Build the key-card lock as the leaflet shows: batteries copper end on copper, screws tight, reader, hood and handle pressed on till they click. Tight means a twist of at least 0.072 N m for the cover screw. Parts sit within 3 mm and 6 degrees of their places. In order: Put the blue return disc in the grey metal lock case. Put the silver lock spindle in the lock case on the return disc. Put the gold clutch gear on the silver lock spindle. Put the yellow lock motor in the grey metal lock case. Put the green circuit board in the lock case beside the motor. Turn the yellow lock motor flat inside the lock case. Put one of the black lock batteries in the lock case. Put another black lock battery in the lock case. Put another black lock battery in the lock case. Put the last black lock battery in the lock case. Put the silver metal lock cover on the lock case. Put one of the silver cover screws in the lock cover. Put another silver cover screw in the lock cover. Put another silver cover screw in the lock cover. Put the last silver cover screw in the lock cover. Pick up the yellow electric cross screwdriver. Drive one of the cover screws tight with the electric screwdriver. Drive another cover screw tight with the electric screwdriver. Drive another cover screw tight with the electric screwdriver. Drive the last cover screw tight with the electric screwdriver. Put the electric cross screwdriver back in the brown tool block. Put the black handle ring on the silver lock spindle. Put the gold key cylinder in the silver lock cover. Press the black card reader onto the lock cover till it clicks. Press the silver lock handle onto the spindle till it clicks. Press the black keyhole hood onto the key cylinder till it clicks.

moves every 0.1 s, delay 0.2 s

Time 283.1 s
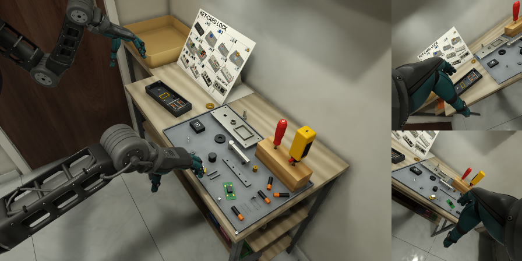C545 R486642352500600499585500552096t515488623i521606624m504606625r487607622e392603288 L440623468500600500415500447096t515512623i521394624m504394625r487393622e359639476

hold
B504500500
B516500500
B531500500
B545500500
B555499500
B560499500
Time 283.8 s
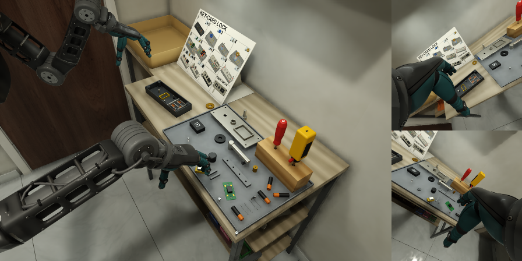C545 R495642358500600499585500552096t515488623i521606624m504606625r487607622e401603294 L449623473500600500415500447096t515512623i521394624m504394625r487393622e368639482

B560500500
B555500500
B546499500
B533500500
B518500500
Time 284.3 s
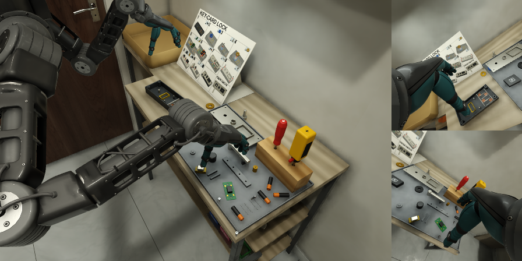C545 R523642375501600499585500552096t515488623i521606624m504606625r487607622e427602309 L477623490500600500415500447096t515512623i521394624m504394625r487393622e394639497

hold
hold
hold
hold
hold
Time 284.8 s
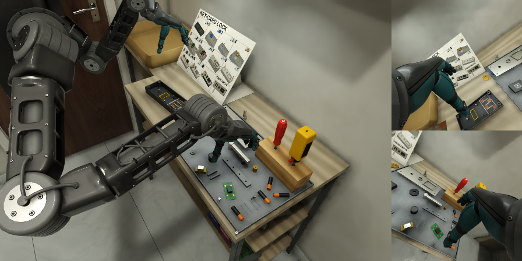C545 R524642375500600499585500552096t515488623i521606624m504606625r487607622e430602312 L478623491500600500415500447096t515512623i521394624m504394625r487393622e398639499

hold
hold
hold
hold
Re498513506
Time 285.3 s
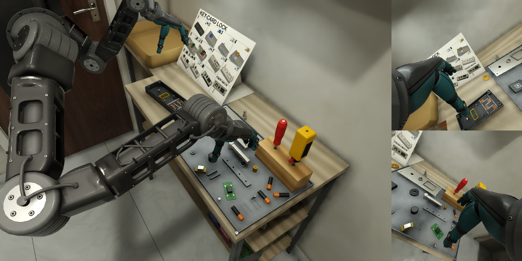C545 R525642376500600499585500552096t515488623i521606624m504606625r487607622e430603312 L478623491500600500415500447096t515512623i521394624m504394625r487393622e398639499

Re497526512
R500500501e497532516
R500500501e498532518
Re498532521
R501499501e499532523
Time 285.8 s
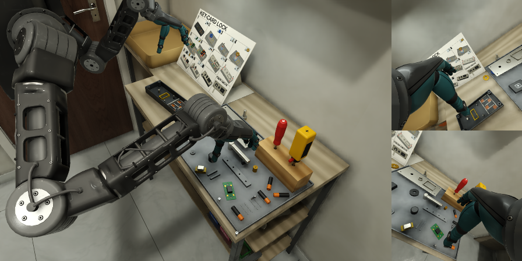C545 R525642376500600499585500552096t515488623i521606624m504606625r487607622e429614318 L478623491500600500415500447096t515512623i521394624m504394625r487393622e398640499

Re500531525
Re501530527
Re501522521
hold
hold
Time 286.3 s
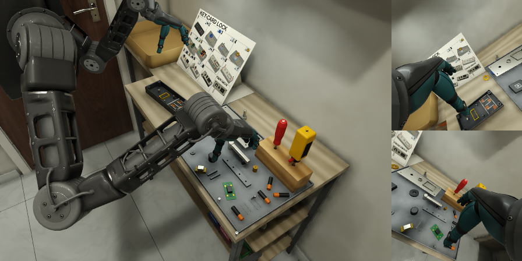C545 R525642376500600500585500552096t515488623i521606624m504606625r487607622e429630330 L478623491500600500415500447096t515512623i521394624m504394625r487393622e398639499

R501500502500501500500 L498500503500501500500
R503502512500507499500 L489503519500508500500e487503530
R504504524500514499500 L480506537500516500500e474503558
R504506531500518500500 L474508549500519500500e462499571
R506505531500519500500 L473509549500520500500e454494568
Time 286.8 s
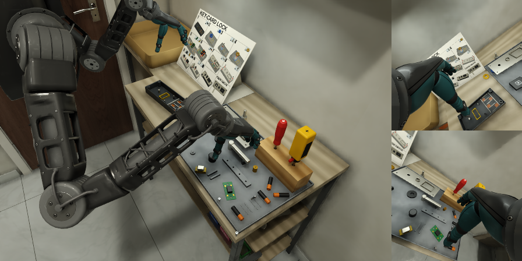C545 R526643380501600499590500543096t515488623i521606624m504606625r487607622e431631332 L474625498500600501410500457096t515512623i521394624m504394625r487393622e393640511

R507505528500519500500 L473511547500520500500e450495553
R506506529500518500500 L473513547499520500500e449498536
R505507530500518499500 L473515547499520500500e449498525
R506508530500518499500 L474517547500520500500e451496519
R506509530501518500500 L475520547500519500500
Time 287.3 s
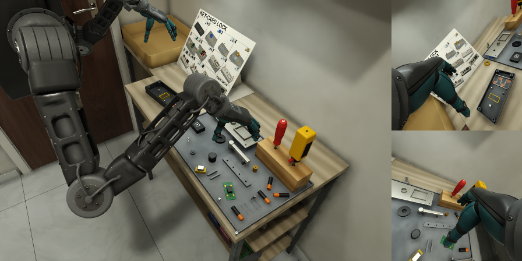C545 R529647398501600499600499507096t515488623i521606624m504606625r487607622e440636341 L459631526500600500400500496096t515512623i521394624m504394625r487393622e367639536

R506510529500518500500 L475522546500519500500
R506511529500519500500 L474524546500519500500
R506512529500519500500 L475525546500519500500
R506512530500518499500 L476527545500519500500e476491507
R507513530500518499500 L476528544500519500500e483492505
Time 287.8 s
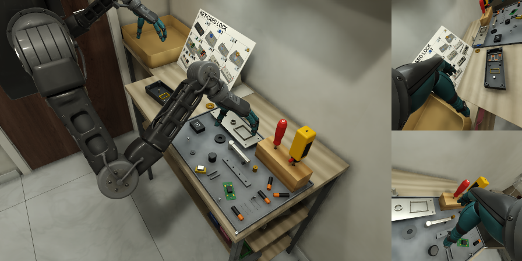C545 R532653413500600499596500473096t515488623i521606624m504606625r487607622e449641358 L445643550501600500405501531096t515512623i521394624m504394625r487393622e345634543

R507514529500518500500 L476530543500518500500e488492506
R506515529500518500500 L477528540500517500500
R506515530500518500500 L486518525500511500500
R506516530500518499500 L495506509
R507516529500518499500
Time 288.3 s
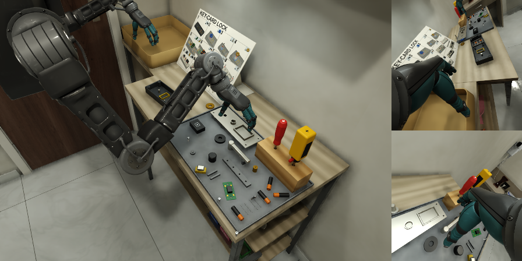C545 R536661429500600499582499442096t515488623i521606624m504606625r487607622e455644379 L435655568501600499416501555096t515512623i521394624m504394625r487393622e339630546

R506518529500518500500
R506519529500519500500
R506518528500518499500
R505514523500514499500
R504511516500510500500
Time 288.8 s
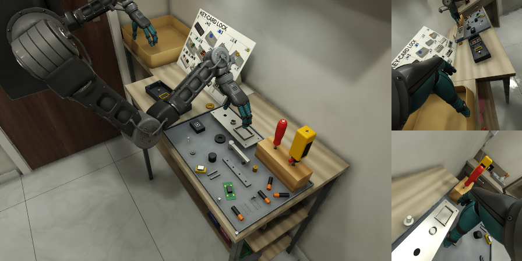C545 R539671444501600499558498419096t515488623i521606624m504606625r487607622e458641401 L435655568501600500416501555096t515512623i521394624m504394625r487393622e339630546

R502507509501506500500
R501504505501504500500
R500502502
hold
R501500500
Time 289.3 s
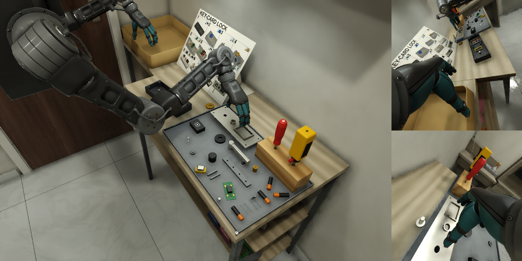C545 R539673447500600499551499414096t515488623i521606624m504606625r487607622e460638409 L435655568501600500416501555096t515512623i521394624m504394625r487393622e339630546

L500500500
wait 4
Ri501500500r500492501
Ri502500500m501500500r500462496
Ri502500500m502500500r502438470
Rr502448450
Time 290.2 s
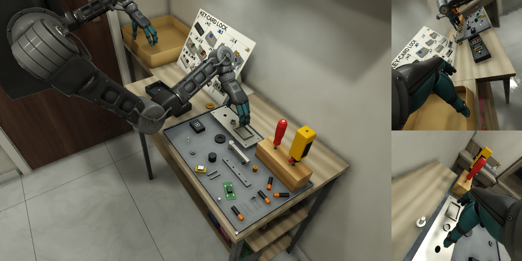C545 R540673448500600499551499414096t515488623i522605624m504606625r487591623e460638409 L435655568501600500416501555096t515512623i521394624m504394625r487393622e339630546

Rr503475455
Rr501496475
hold
Rr500501496
R500502500t500511501i500485501m500488500
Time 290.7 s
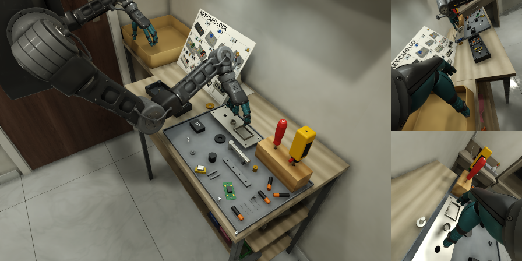C545 R540673447500600499551499414096t515488623i523606624m506606625r490540568e460638409 L435655568501600500416501555096t515512623i521394624m504394625r487393622e339630546

R499507500t500512501
R499512499t500513501i501488500m500488500
R499513499500500501500t500512500i501490500m500488500
R499513499t500511500i500495500m500488500
R499513500t500504500i500495500m500495500
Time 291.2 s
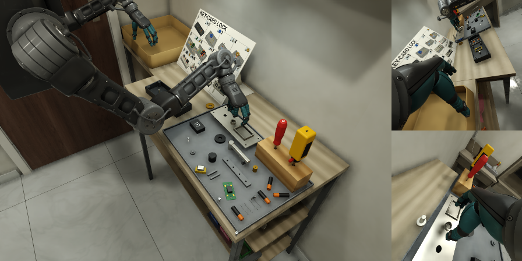C545 R539677447500600499551499414070t515504625i524588625m506590625r490540566e459638408 L435655568501600500416501555096t515512623i521394624m504394625r487393622e339630546

R498514500i499500500
R499516499500500501500t500505500i500497500m500498500r500500499
R500514500t500503500i500498500r500499500
R500508500t500506500i500496500m500496500r500500499
R500503500t500499500i501500500m501500500r500500501
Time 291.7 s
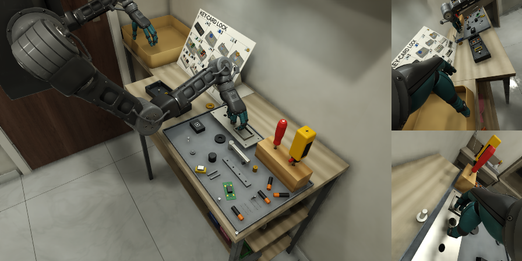C545 R539685447499600499551500414056t515511625i524582625m506583625r490540566e458639409 L435655568501600500416501555096t515512623i521394624m504394625r487393622e339630546

Rt500499500i500501500
Rt500504500i500495500m500495500
Ri500495500
Ri500495500
Rt500505500i500495500m500495500
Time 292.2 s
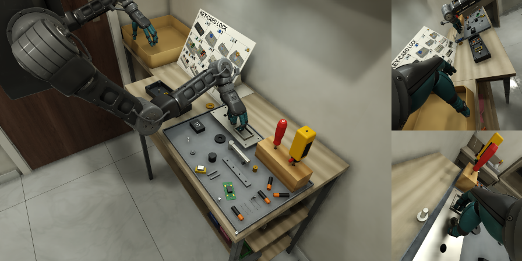C545 R539685447499600499551500414050t515513625i524578626m506578625r490540567e458639409 L435655568501600500416501555096t515512623i521394624m504394625r487393622e339630546

Ri500499500m500495500
Rt500505500m501500500
Rt500504499i500497499m500498499r500500499
Rt501511499i499493499m500495499r500500497
R502501496t501518497i499489498m499490497
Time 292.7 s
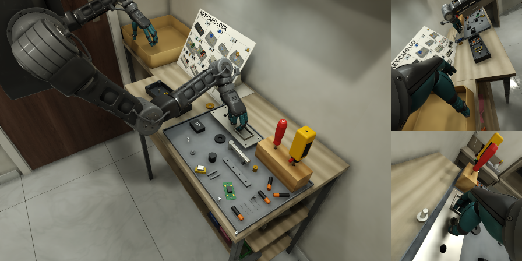C545 R539685447499600499551500414046t515516625i524576625m507577625r490540566e458639409 L435655568501600500416501555096t515512623i521394624m504394625r487393622e339630546

R504500493t502520496i499489498m500489497r500500497
R506500489t502522496i499489498r500500497e505500491
R507500487r500500497
R507501487r500500497
R506501491m499490498r500501497
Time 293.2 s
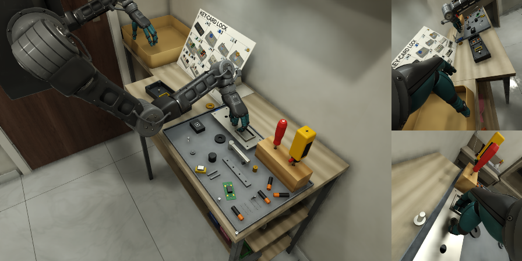C545 R541685443499600499551500414043t515516624i524574625m507574625r490540561e459639406 L435655568501600500416501555096t515512623i521394624m504394625r487393622e339630546

R503502494
Rt501516497i499492499m500493498
Rt500506499i500498499m500498499r500499501
Rt500499500i500501500m500502500
Rt500497500i500504500m500504500
Rt500496500i500505500m500505500
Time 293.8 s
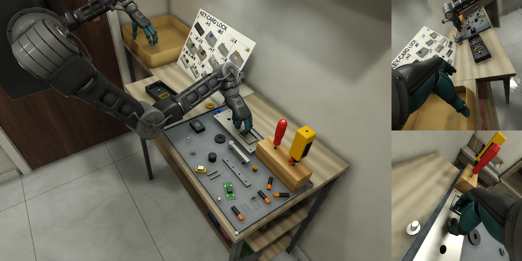C545 R543685441499600500551500414045t515515624i524574625m506575625r490540559e460639404 L435655568501600500416501555096t515512623i521394624m504394625r487393622e339630546

Rt500495500i500507500m500508500r500500503
Rm500507500r500500505
Rm500506500r500500505
R499501501
Rm500501500r500500502
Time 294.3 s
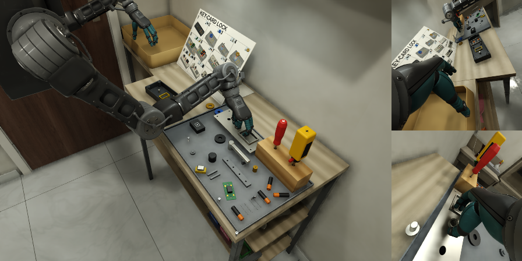C545 R543685440499600499551500414057t515511624i524582625m506584625r490540564e460639404 L435655568501600500416501555096t515512623i521394624m504394625r487393622e339630546

Rm500498500
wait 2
R499484501500499500500
R498469503500497500500
R497472506500492499500t500501500
R495486510500486500500t500502500
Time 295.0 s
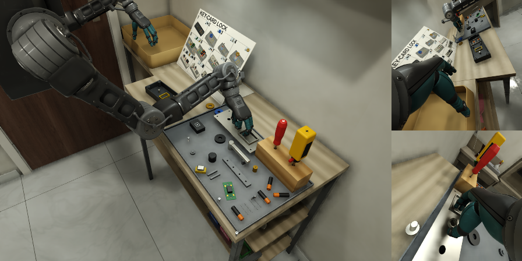C545 R542679441499600500553500415058t515509624i524582625m506583625r490540566e460639404 L435655568501600500416501555096t515512623i521394624m504394625r487393622e339630546

R492496512499482500500
R491499513500480500500
R492500513500480500500
R492501513500480500500e497504485
R492501513500480500500e501502482
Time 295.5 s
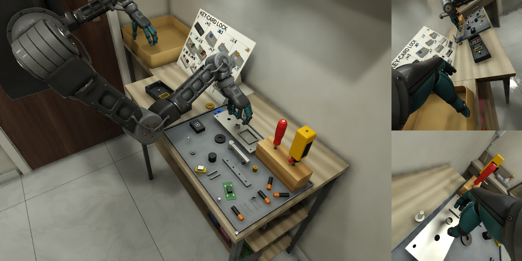C545 R539675446499600499574500433057t515511624i524582625m506583625r490540566e457642399 L435655568501600500416501555096t515512623i521394624m504394625r487393622e339630546

R491502513500480501500e501502482
R491502513500480501500
R492502513501480500500
R492503513501481500500
R492503513500481500500
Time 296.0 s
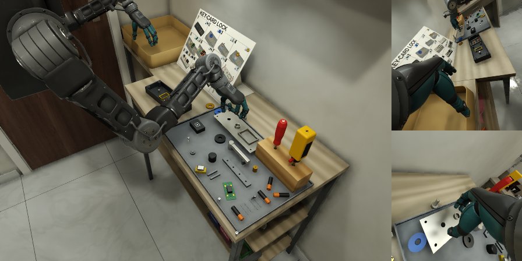C545 R535676453499600499593500464057t515511624i524582625m506583625r490540566e457643390 L435655568501600500416501555096t515512623i521394624m504394625r487393622e339630546

R491504513500480500500
R492505513501480501500
R492505512501480501500
R492504513500480500500
R492505513500480500500
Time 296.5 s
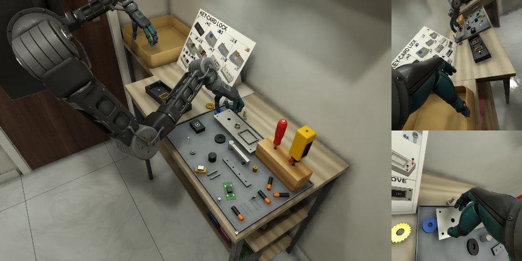C545 R531678461499600499600501503057t515511624i524582625m506583625r490540566e457643385 L435655568501600500416501555096t515512623i521394624m504394625r487393622e339630546

R491506513501480500500
R491507513501480500500
R492507512500481500500
R494506511500484500500
R495504509500487500500
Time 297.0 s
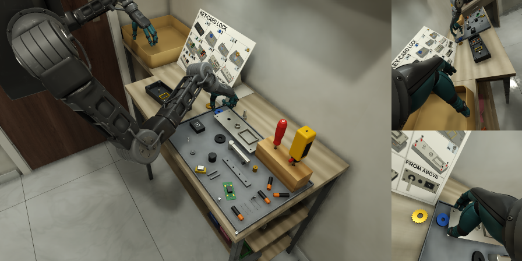C545 R527681467499600499594501535057t515511624i524582625m506583625r490540566e458642380 L435655568501600500416501555096t515512623i521394624m504394625r487393622e339630546

R496503506500491501500
R498502503501495501500
R499501501501498500500
R500500500500499500500
R500500500
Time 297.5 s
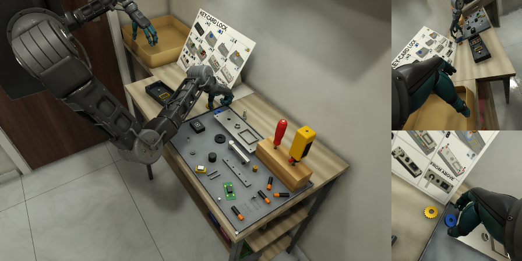C545 R525683470499600499586501551057t515511624i524582625m506583625r490540566e459641379 L435655568501600500416501555096t515512623i521394624m504394625r487393622e339630546

hold
hold
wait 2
Ri500501500m500499500
Rt500495501i498507502m499489497
Rt500487501i495515501m499469479
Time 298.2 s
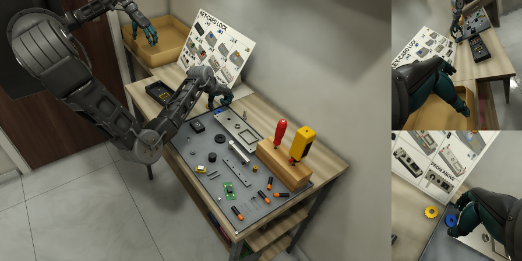C545 R525683470499600499586501552057t515511624i524582625m506583625r490540566e460641379 L435655568501600500416501555096t515512623i521394624m504394625r487393622e339630546

Rt500481499i494517499m500464460
Rt500483498i494515497m500476458
Ri498509498
Ri498504499
Rm500500496
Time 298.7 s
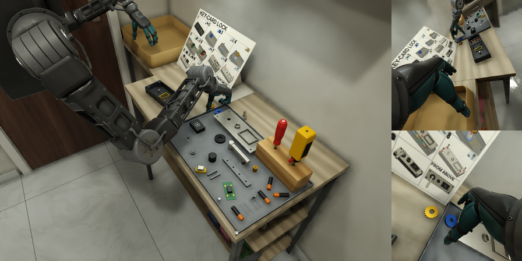C545 R525683470499600499586501552070t515489623i517605624m506544578r490540566e460641379 L435655568501600500416501555096t515512623i521394624m504394625r487393622e339630546

hold
R500502500t500515501i499489501
R500506499t500516500i499488501e501499498
R501510499t500514497i500488499e501499498
R502510499t500509492i500488489
